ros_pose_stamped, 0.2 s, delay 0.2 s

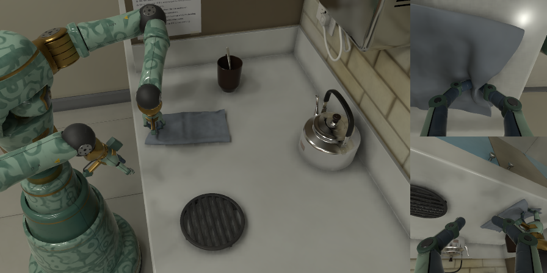R 419 0 139, 15 47 -87, -95 31 0, 28, tips 0 -20 97, 0 19 97. L 311 227 14, -17 22 -96, -80 -61 0, 3, tips 0 3 97, 0 -11 97. Camera 899 -394 868, -37 57 -73, 84 54 0
right_pose: {position: {x: 0.4194, y: -0.0004, z: 0.1395}, orientation: {x: -0.566, y: 0.783, z: 0.152, w: 0.208}}
right_gripper: {position: 0.0278}
right_thumb: {thumb_x: 0.0000, thumb_y: -0.0198, thumb_z: 0.0968}
right_index: {index_x: 0.0000, index_y: 0.0189, index_z: 0.0970}
left_pose: {position: {x: 0.3108, y: 0.2271, z: 0.0140}, orientation: {x: -0.887, y: 0.439, z: 0.128, w: 0.063}}
left_gripper: {position: 0.0030}
left_thumb: {thumb_x: 0.0000, thumb_y: 0.0031, thumb_z: 0.0967}
left_index: {index_x: 0.0000, index_y: -0.0108, index_z: 0.0969}

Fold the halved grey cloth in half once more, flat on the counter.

right_pose: {position: {x: 0.4195, y: -0.0003, z: 0.1395}, orientation: {x: -0.566, y: 0.783, z: 0.152, w: 0.208}}
right_gripper: {position: 0.0279}
right_index: {index_x: 0.0000, index_y: 0.0188, index_z: 0.0970}
left_pose: {position: {x: 0.3413, y: 0.2501, z: 0.0606}, orientation: {x: -0.888, y: 0.443, z: 0.122, w: 0.033}}
left_gripper: {position: 0.0000}
left_thumb: {thumb_x: 0.0000, thumb_y: -0.0120, thumb_z: 0.0873}
left_index: {index_x: 0.0000, index_y: 0.0130, index_z: 0.0850}
